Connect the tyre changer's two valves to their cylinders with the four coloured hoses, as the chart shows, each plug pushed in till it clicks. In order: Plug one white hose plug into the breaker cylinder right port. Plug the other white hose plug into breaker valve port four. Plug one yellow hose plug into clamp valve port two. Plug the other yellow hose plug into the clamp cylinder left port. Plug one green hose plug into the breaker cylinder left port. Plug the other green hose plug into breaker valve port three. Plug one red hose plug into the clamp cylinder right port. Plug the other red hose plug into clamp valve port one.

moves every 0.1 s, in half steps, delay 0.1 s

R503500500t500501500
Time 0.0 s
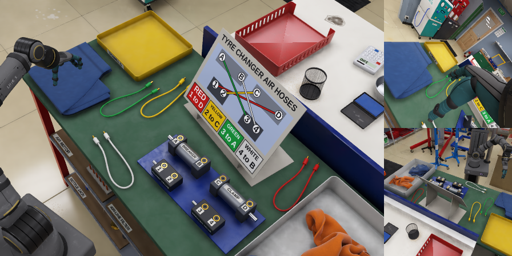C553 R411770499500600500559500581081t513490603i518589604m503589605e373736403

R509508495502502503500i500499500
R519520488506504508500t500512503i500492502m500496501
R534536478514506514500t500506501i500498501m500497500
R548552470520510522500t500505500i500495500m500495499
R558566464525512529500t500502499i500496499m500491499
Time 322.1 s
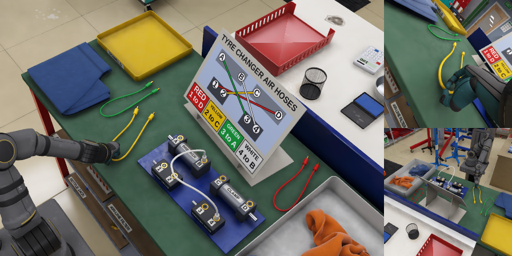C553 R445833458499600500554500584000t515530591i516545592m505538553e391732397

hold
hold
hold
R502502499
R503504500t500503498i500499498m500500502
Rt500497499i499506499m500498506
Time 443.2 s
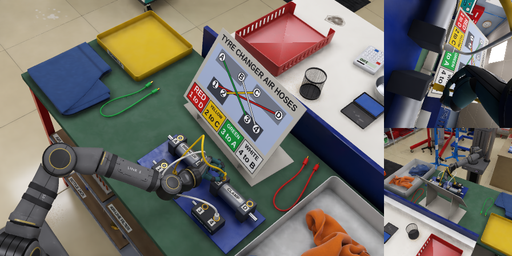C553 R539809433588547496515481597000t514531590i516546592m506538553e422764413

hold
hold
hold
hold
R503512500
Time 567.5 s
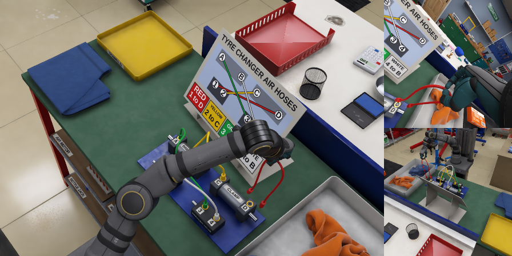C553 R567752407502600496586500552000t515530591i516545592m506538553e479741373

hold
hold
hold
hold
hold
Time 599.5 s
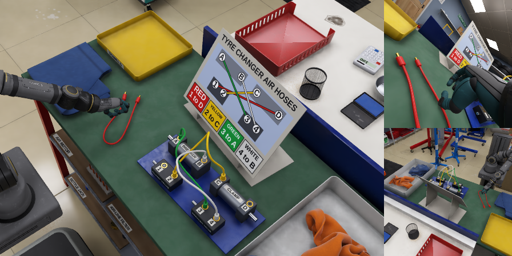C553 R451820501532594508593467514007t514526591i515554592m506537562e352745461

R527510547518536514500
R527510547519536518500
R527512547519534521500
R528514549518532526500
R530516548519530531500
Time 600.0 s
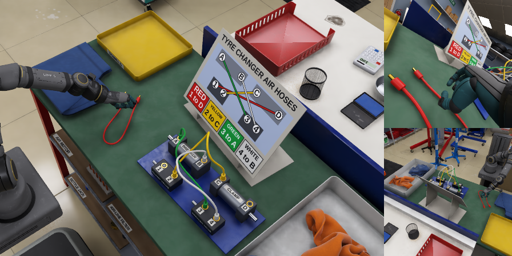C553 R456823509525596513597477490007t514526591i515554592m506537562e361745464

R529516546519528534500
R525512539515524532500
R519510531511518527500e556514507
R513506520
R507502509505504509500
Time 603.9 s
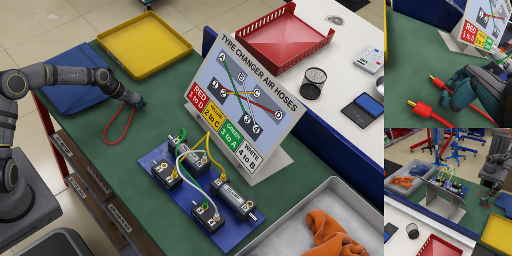C553 R461834521506597522596500473003t514528591i515551592m506537562e378754471

Rt500502500i501495500
Rt500502500i501495500
Rt500503500i500495500
Rt500504500i500495499
Rt500505499i500496499
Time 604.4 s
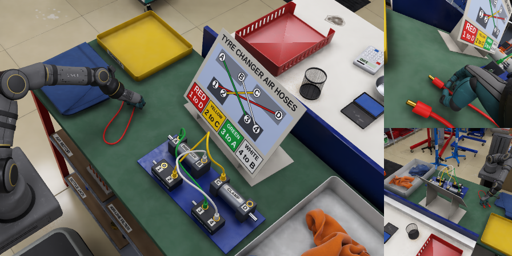C553 R461834521506597522596500473000t514530592i515546593m506537562e378754471

Rt501503498i501496498
Rt501506496i502493496m500500498
Rm500500497
Ri501493496
Rm500500497
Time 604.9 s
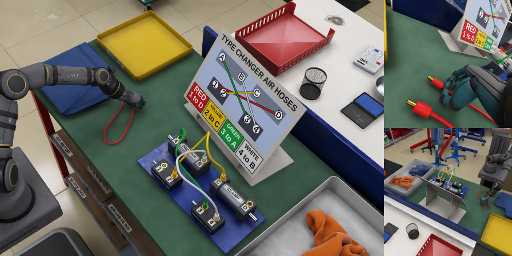C553 R461834521506597522596500473000t515530592i517545593m506537560e378754471

hold
Rm500500497
hold
R502498499t500508496m500500497
R502488499500498500500i501493495e493498501
R500474500500496503500m500500498
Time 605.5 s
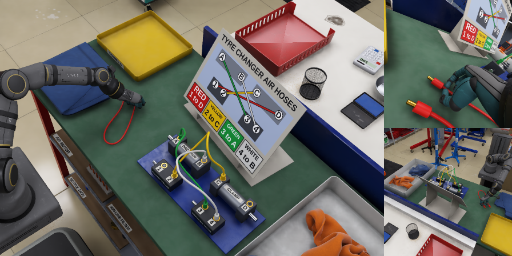C553 R461834521506597522596500473000t515530592i517545593m506537555e377753471

R500464503498486504500m500501498e494484492
R498460504496474508500
R498464507495464509500e512472480
R496468511494460512500
R494472518494458512500e522478483
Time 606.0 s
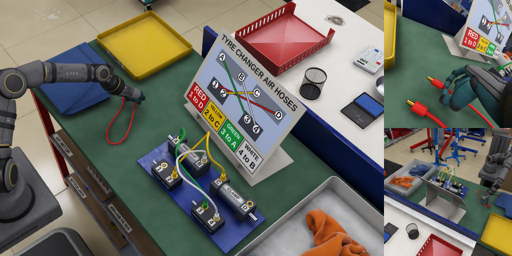C553 R461828521501598521599503483000t516530591i518545593m506538553e378750468

R492474522494458512500
R487478526494458512500e523486487
R486480524494458512500
R484484525494458512500e521496491
R484484525494458512500
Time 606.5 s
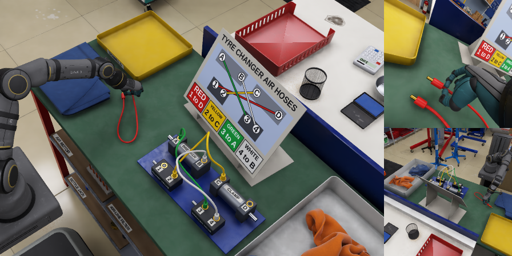C553 R458823526487598514598511514000t516530592i518545593m506538553e383746465

R483484524494458512500e520504497
R485484522496458514500
R485484520496456511500e518506501
R485484517495456509500
R481484515493456508500e511508504
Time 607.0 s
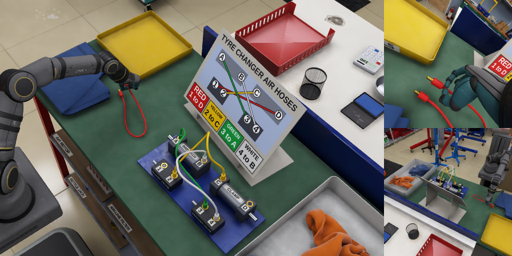C553 R455821530477597506591519537000t516530592i518545593m506538553e387747464

R481484512493456508500
R479484512493458508500e508512507
R477486510493458508500
R476486509494458505500e502516509
R476486509494456505500
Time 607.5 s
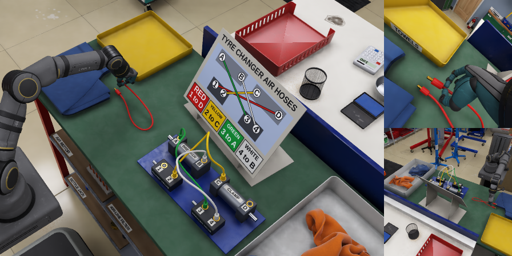C553 R451818532472596494575526560000t516530592i518545593m506538553e389748465

R477486506494456505500e501518512
R474486505492456506500
R475486504492456506500e503518513
R474488503493456508500
R474490500495456507500e504522512
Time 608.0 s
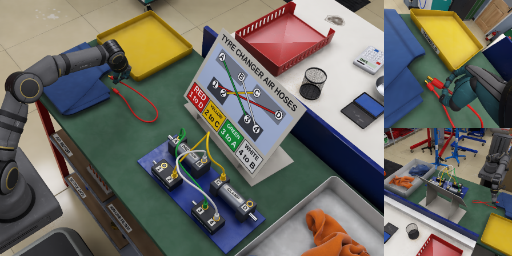C553 R446815533473594481554531578000t516530591i518545593m506538553e390751467

R476492499495458507500
R478492497494458505500e504526512
R479490496492458506500
R482492494492456506500e510528513
R484492492492456506500
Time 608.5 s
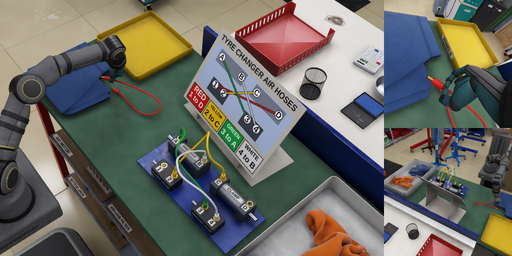C553 R441814533476592470528536589000t516530591i518545592m506538553e391756469

R484492490492456503500e509528511
R486494488493456501500
R486494486494456499500
R486494486493456498500
R486492483493458498500
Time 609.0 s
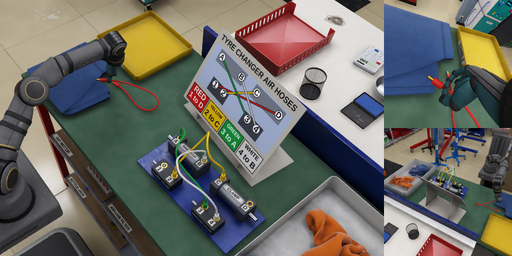C553 R438812531487590459498541591000t516530591i518545592m506538553e392760470

R487494480493458498500
R485494478493456498500
R484494477493456495500
R484494477493456495500
R484494477493456495500
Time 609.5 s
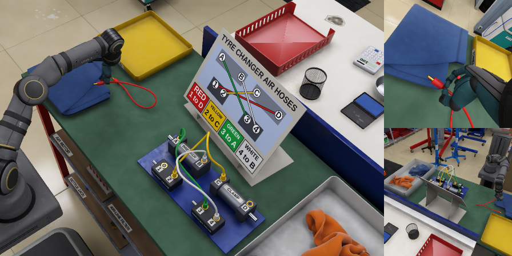C553 R436812527500588453476545586000t516530591i518545592m506538553e391759471

R486496476492458496500
R485496474493456498500
R486496473495456497500
R485496471495456497500
R486496470493456495500
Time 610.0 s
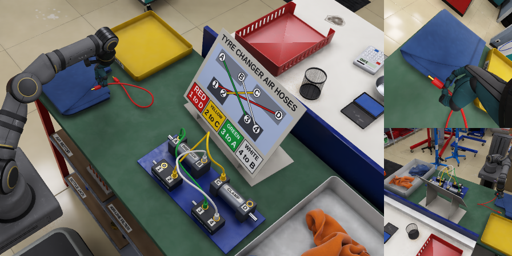C553 R433811523517586452454550573000t516530591i518545592m506538553e386757471

R488496472493458495500
R493496478495468497500
hold
hold
hold
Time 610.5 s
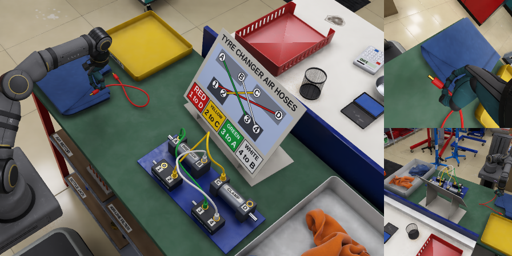C553 R431810518531584455438553558000t516530591i518545592m506538553e381753470

hold
hold
R497500490497488500500
R492500481496474498500
R489498473498464494500
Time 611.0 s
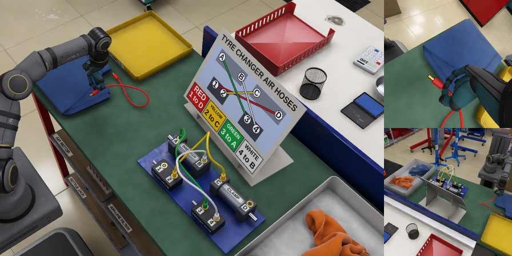C553 R431810518532584455437554555000t516530591i518545592m506538553e381753470

R491498469503460490500
R496496465507460489500
R502498460509458488500
R507498457510458487500
R511498453510458487500
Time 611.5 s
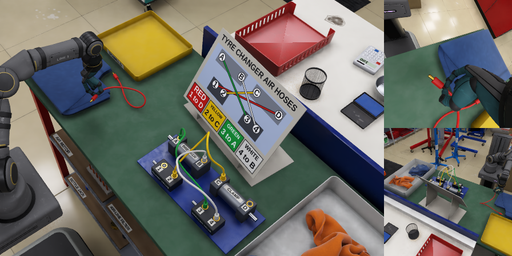C553 R431810511550582470427558537000t516530591i518545592m506538553e372745465

R516498449511460489500
R521500445511460489500
R525500442511460489500
R528500439510460487500e489456450
R530500438510458487500
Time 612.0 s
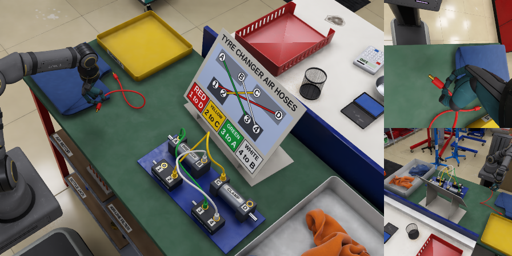C553 R434810503560579490424561523000t516530591i518545592m506538553e369737458

R531500440510460487500
R529500446510466490500
R522502457507472492500
R515500470503482495500
R508500484
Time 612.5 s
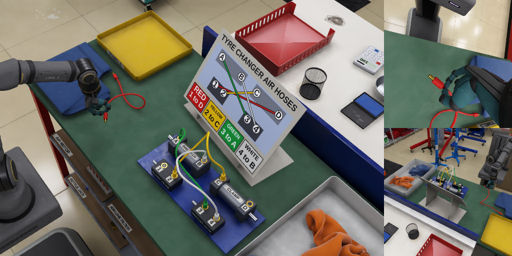C553 R440810493566574511425566508000t516530591i518545593m506538553e369729447

hold
hold
hold
hold
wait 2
B499499500
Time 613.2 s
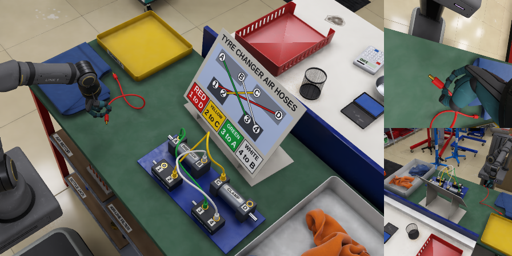C553 R440810492567574512425566507000t516530591i518545593m506538553e369729446

hold
B498498500
hold
B498498500
B498497500
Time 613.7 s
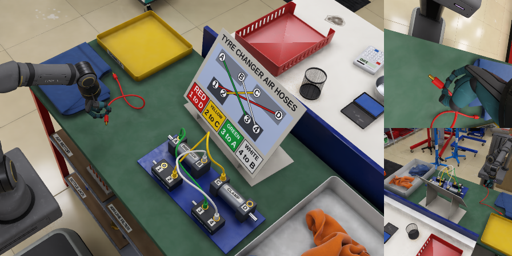C553 R440810491567574512425566507000t516530591i518545593m506538553e369729445

B497497500
B497497500
B497497500
B497496500
B497496500
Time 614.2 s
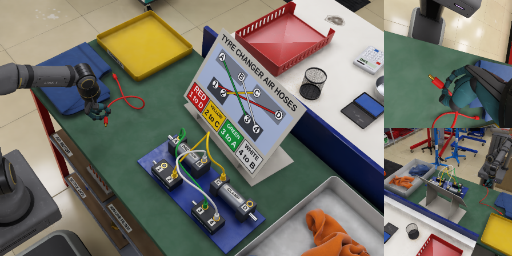C553 R440810489567574512425566507000t516530591i518545593m506538553e369729443

B496496500
B496496500
B496496500
B497496500
B497496500
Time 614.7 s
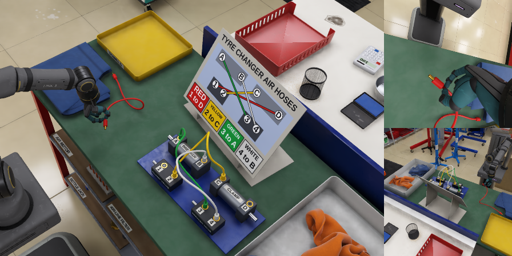C553 R440810486567574512425566507000t516530591i518545593m506538553e369729440

B496496500
B496496500
B496496500
B496496500
B496496500
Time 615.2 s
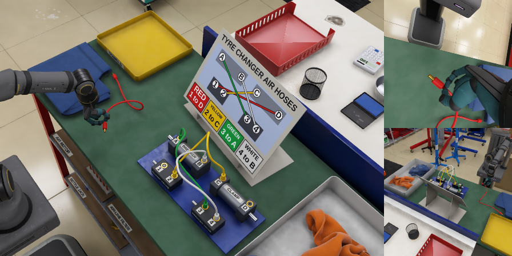C553 R440810483567574512425566507000t516530591i518545593m506538553e369729437

B497497500
B497497500
B497497500
B497497500
B498497500
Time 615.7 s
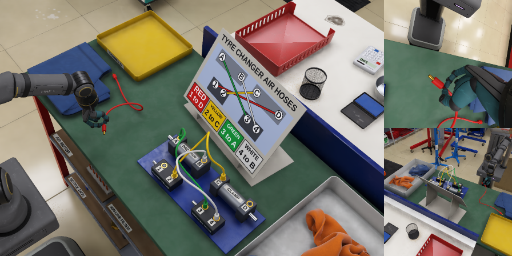C553 R439810481567574512425566507000t516530591i518545593m506538553e368729435

B498497500
B498498500
B498498500
hold
B499499500
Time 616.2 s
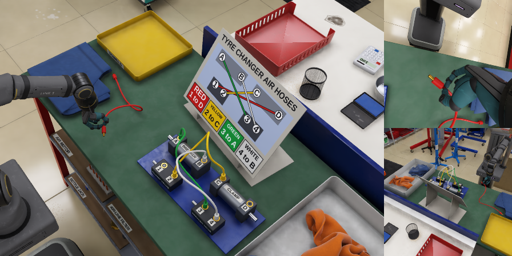C553 R439810479567574512425566507000t516530591i518545593m506538553e368729433

hold
B499499500
hold
hold
B498498500
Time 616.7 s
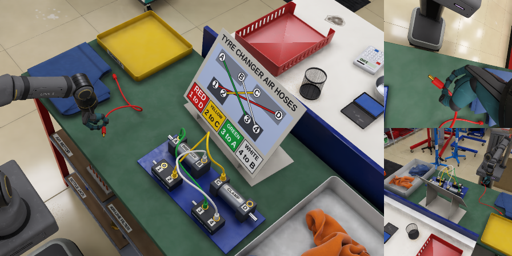C553 R439810479567574512425566507000t516530591i518545593m506538553e368729433

B497496500
B496495500
B495495500
B494494500
B494493500
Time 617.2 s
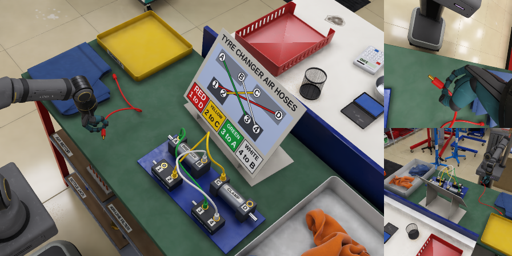C553 R439810476567574512425566507000t516530591i518545593m506538553e368729430

B493493500
B493492500
B493492500
B493492500
B493493500
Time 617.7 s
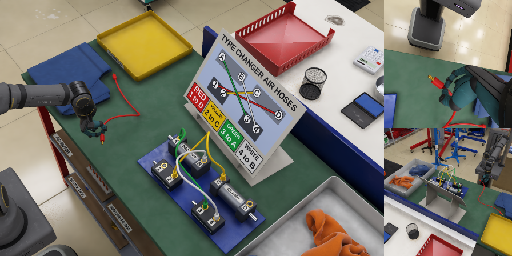C553 R439810470567574512425566507000t516530591i518545593m506538553e368729424

B494493500
B495494500
B495495500
B496496500
B497497500
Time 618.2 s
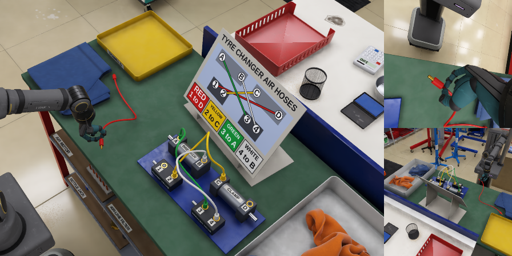C553 R438810466567574512425566507000t516530591i518545593m506538553e368729420

hold
hold
B499499500
B498497500
B496496500
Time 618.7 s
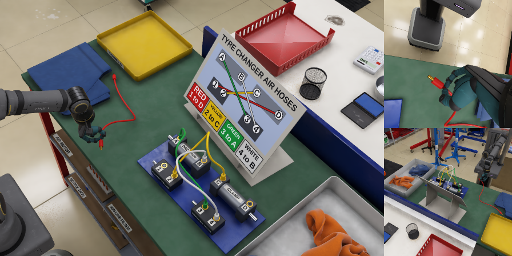C553 R438810465567574512425566507000t516530591i518545593m506538553e368729419

B495495500
B494494500
B493492500
B493492500
B493493500
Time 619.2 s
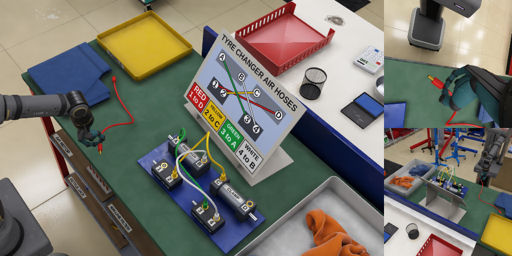C553 R438810460567574512425566507000t516530591i518545593m506538553e367729414

B494493500
B494493500
B495494500
B496496500
B497497500
